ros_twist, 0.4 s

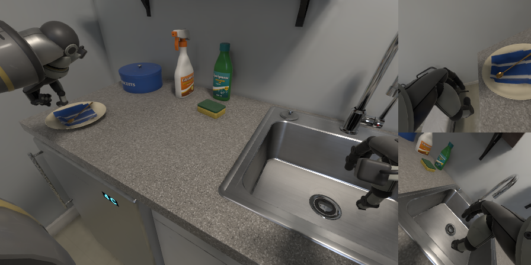R 540 -59 1062, 17 3 -98, 97 17 18, 51, tips 12 7 104, 20 71 105, 6 71 105, -8 34 55, -18 32 50. L 461 642 1031, 0 0 -100, 50 -86 0, 9, tips 14 -24 90, 15 -55 92, 5 -36 62, -9 -34 55, -18 -33 50. Camera 254 45 1291, 70 42 -58, 52 -86 0

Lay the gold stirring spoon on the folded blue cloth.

right_twist: {linear: {x: 0.000, y: 0.000, z: 0.000}, angular: {x: 0.00, y: 0.00, z: 0.00}}
right_gripper: {position: 0.051}
right_thumb: {thumb_x: 0.000, thumb_y: 0.000, thumb_z: 0.000}
right_index: {index_x: 0.000, index_y: 0.000, index_z: 0.000}
right_middle: {middle_x: 0.000, middle_y: 0.000, middle_z: 0.000}
right_ring: {ring_x: 0.000, ring_y: 0.000, ring_z: 0.000}
right_little: {little_x: 0.000, little_y: 0.000, little_z: 0.000}
left_twist: {linear: {x: 0.012, y: -0.033, z: 0.016}, angular: {x: 0.02, y: 0.00, z: -0.05}}
left_gripper: {position: 0.009}
left_thumb: {thumb_x: 0.000, thumb_y: 0.000, thumb_z: 0.000}
left_index: {index_x: 0.000, index_y: 0.000, index_z: 0.000}
left_middle: {middle_x: 0.000, middle_y: 0.000, middle_z: 0.000}
left_ring: {ring_x: 0.000, ring_y: 0.000, ring_z: 0.000}
left_little: {little_x: 0.000, little_y: 0.000, little_z: 0.000}
